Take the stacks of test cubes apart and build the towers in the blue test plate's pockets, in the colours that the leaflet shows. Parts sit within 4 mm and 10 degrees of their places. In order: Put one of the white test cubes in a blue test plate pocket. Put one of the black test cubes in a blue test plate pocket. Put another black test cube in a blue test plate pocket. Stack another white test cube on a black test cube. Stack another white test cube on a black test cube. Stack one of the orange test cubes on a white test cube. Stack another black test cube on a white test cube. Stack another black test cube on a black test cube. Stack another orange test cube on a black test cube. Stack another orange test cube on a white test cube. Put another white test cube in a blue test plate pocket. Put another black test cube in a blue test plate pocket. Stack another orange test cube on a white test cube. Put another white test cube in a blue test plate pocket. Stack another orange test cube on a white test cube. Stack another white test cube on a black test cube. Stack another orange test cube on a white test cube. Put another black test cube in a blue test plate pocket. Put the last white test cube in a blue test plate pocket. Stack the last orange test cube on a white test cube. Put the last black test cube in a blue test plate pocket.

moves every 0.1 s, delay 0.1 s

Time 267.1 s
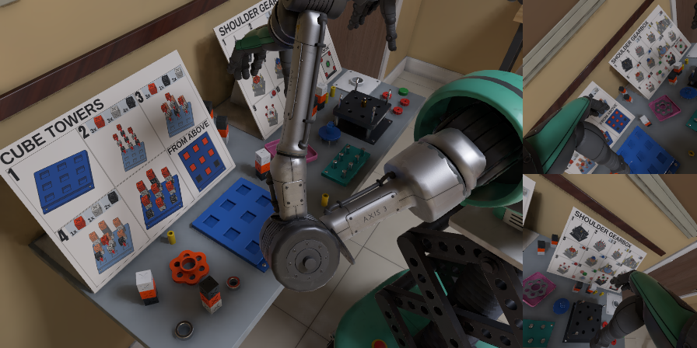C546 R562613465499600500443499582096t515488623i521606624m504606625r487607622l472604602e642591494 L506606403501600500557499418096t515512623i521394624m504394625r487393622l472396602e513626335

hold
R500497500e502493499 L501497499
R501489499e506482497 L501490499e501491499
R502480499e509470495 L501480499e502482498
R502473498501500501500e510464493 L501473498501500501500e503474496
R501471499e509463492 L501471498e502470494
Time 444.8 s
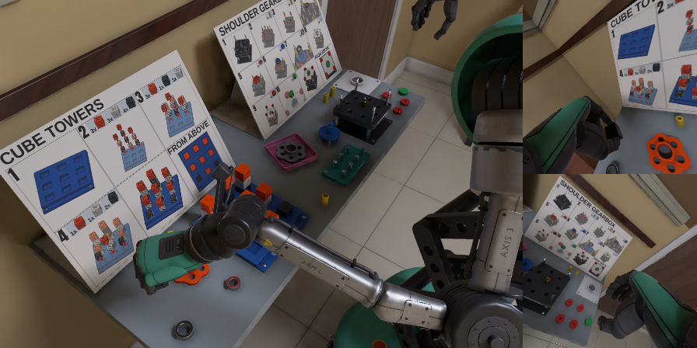C546 R604625496493599507426490567040t515519624i521574625m504574625r488575622l473577609e712579482 L463655346481597513598518506010t515472624i515437625m506457570r490460563l479461557e572632308

L538485523497519503500m500500497r500500497
L538493527497520504500i502513496m500500497r500500497l500500498
L538499530497520504500e527488489
L538502531498519504500m500500497r500499497l500499498
L538507531498519504500
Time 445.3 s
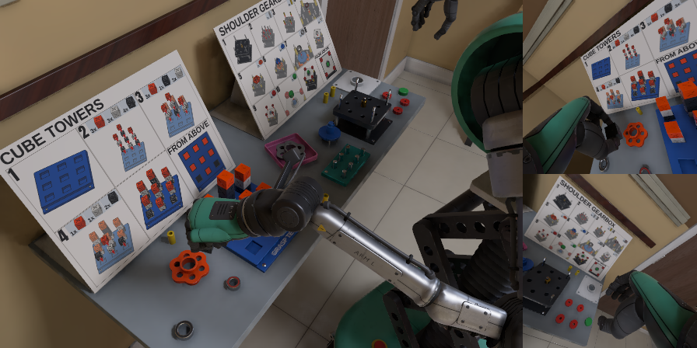C546 R604625496493599507426490567040t515519624i521574625m504574625r488575622l473577609e712579482 L483651360478597514593525472010t515471624i515437625m506457566r490460559l479461553e586627303

L538512531498520504500m500500497l500499499
L534522528499519503500
L528532523500516503500m500499498r500499499l500499499
L519540514500513503500
L510541507500511502500
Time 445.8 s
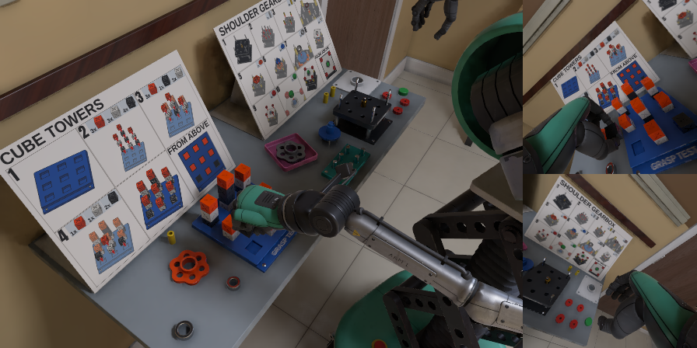C546 R604625496493599507426490567040t515519624i521574625m504574625r488575622l473577609e712579482 L498663373476595518579530446010t515471624i515437625m506456563r490459557l478459552e596622300

L503531502500507501500m500499500r499499499l500499499
L501518501
L501508500
L500503500
hold
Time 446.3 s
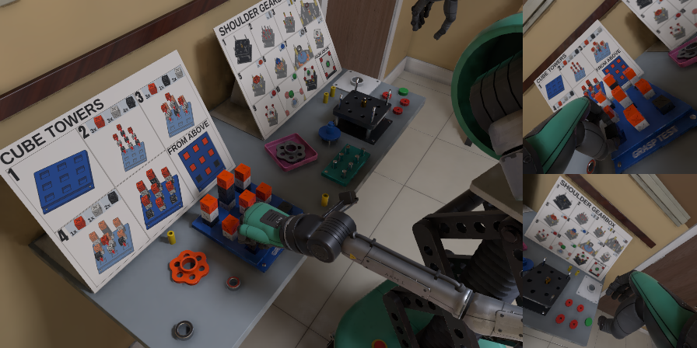C546 R604625496493599507426490567040t515519624i521574625m504574625r488575622l473577609e712579482 L499673373476595520575531441010t515471624i515437625m506455563r490458556l478458551e594621299

hold
L500500500
hold
L500500500
L499502500499500499500
L498504501498499498500
L498505501
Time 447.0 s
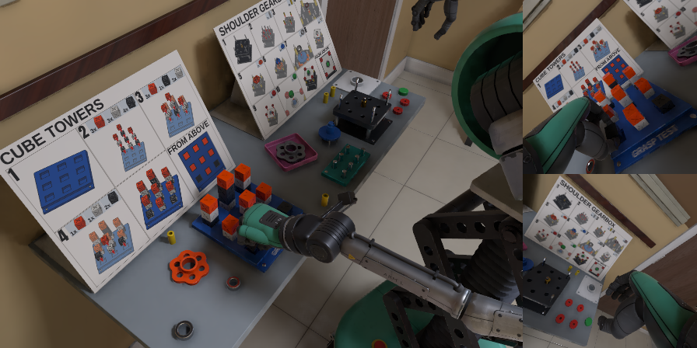C546 R604625496493599507426490567040t515519624i521574625m504574625r488575622l473577609e712579482 L499674374478596518576529441010t515471624i515437625m506455563r490458556l478458551e593622300

L500504501
L503502500
L504501501500500499500
L501502500501500494500
L497503500502500489500
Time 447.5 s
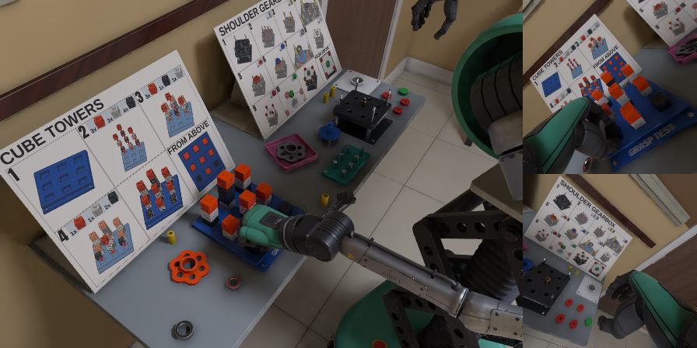C546 R604625496493599507426490567040t515519624i521574625m504574625r488575622l473577609e712579482 L500675374479596518576527441010t515471624i515437625m506455563r490458556l478458551e594623300

L494504499502500485500
L493504499502500485500
L495503499502500489500
L497502499501500494500
hold
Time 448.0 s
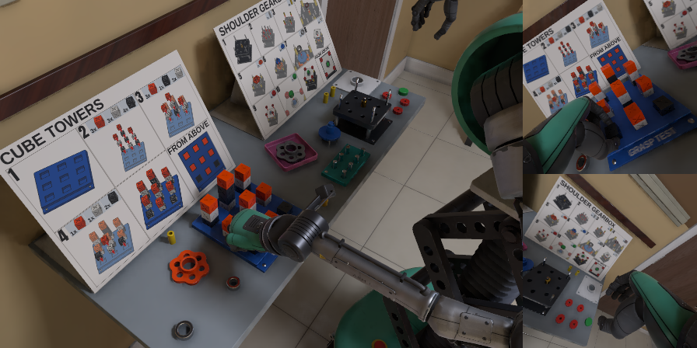C546 R604625496493599507426490567040t515519624i521574625m504574625r488575622l473577609e712579482 L498677374501598522581512442010t515471624i515437625m506455563r490458556l478458551e582620297

L499501500
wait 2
Lt501492498i501507498r500499500
L500500500t499500500i500501500r500500499
Lt500501500i500499500r500501500
Lt500502500i500498500r500501500
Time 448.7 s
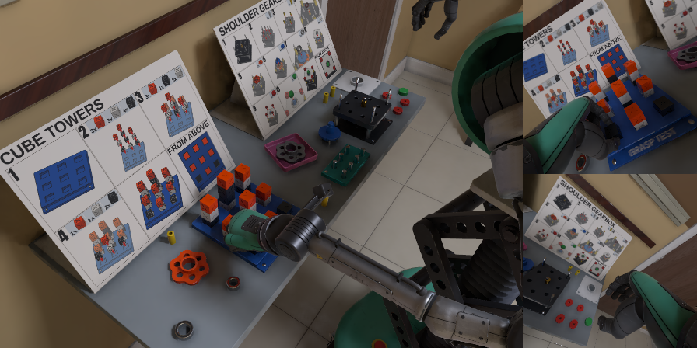C546 R604625496493599507426490567040t515519624i521574625m504574625r488575622l473577609e712579482 L498677374502598521581511442012t515472624i515436626m506455563r490458556l478458551e581619297

L500499500t500502500i500498500
L500498499t500503500i500497500r500499500
L501493499t500507500i500494500m500502503r500501502l500501503
L502489498t500505500m500501503r500501506e506501500
L502484493i500496500m500500507r500501505l501502506e512503502
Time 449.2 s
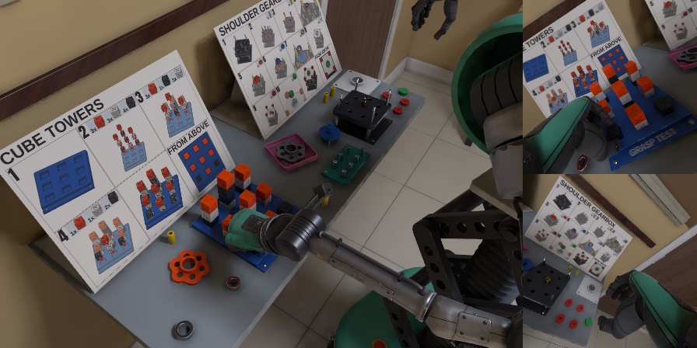C546 R604625496493599507426490567040t515519624i521574625m504574625r488575622l473577609e712579482 L498675373502598521581511442019t515477624i515430626m506456564r490459557l478459552e582619296

L501481486499500501500m500500506l501501503e516505504
L497479474498500502500m500500506r500499504e521508508
L494480463497500503500m500501504l500500502e521508508
L491479457496500504500m500500503e519507508
L491480455496499504500m500500502r500500502e513501503
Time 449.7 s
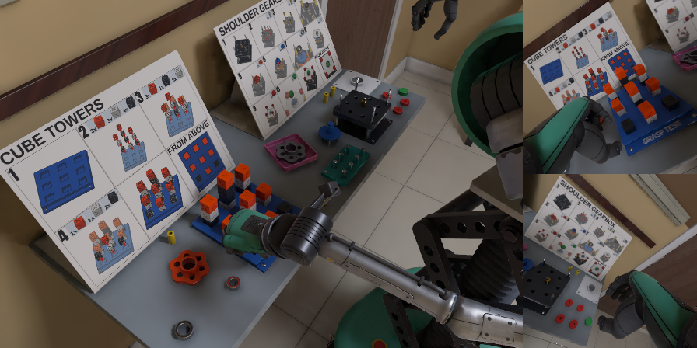C546 R604625496493599507426490567040t515519624i521574625m504574625r488575622l473577609e712579482 L497665361498598519580513442022t515479624i515427626m506457572r490459564l478460557e592623300

L491481457496499503500l500500502e508498500
L492484461497500502500m500500501r500501501e504503503
L493488472498500502500e501505504
L496493482l501501501
L498497492
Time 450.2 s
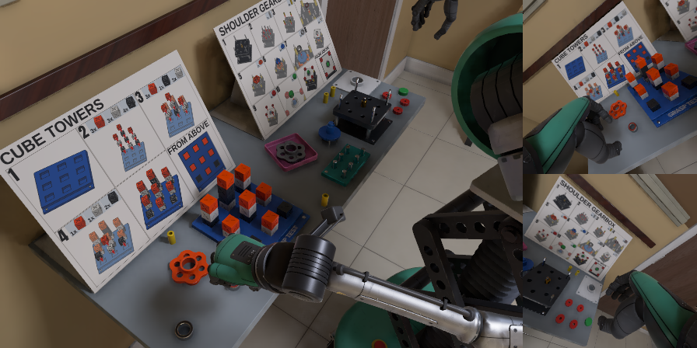C546 R604625496493599507426490567040t515519624i521574625m504574625r488575622l473577609e712580482 L493657342493599514580514441022t515479624i515427626m506457574r490460566l478460559e594623301

hold
hold
hold
hold
hold
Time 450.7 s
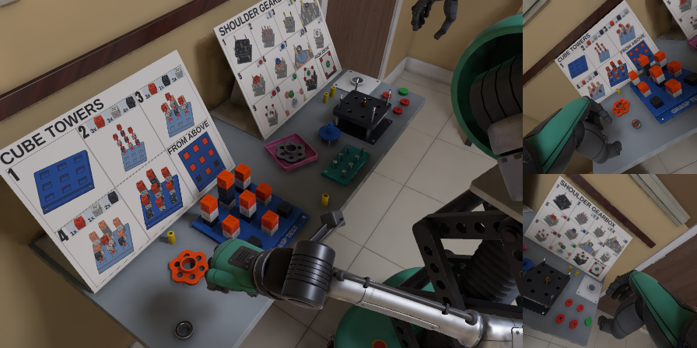C546 R604625496493599507426490567040t515519624i521574625m504574625r488575622l473577609e712580482 L492657341493599513580514442022t515479624i515427626m506457574r490460566l479461560e594623300

hold
hold
hold
hold
hold
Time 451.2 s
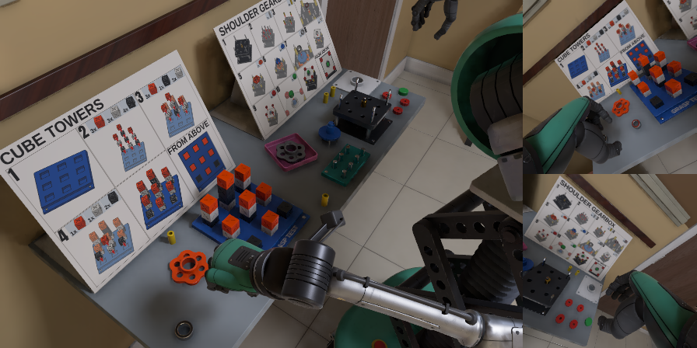C546 R604625496493599507426490567040t515519624i521574625m504574625r488575622l473577609e712580482 L492657341493599513580514442022t515479624i515427626m506457574r490460566l479461560e594623300

done
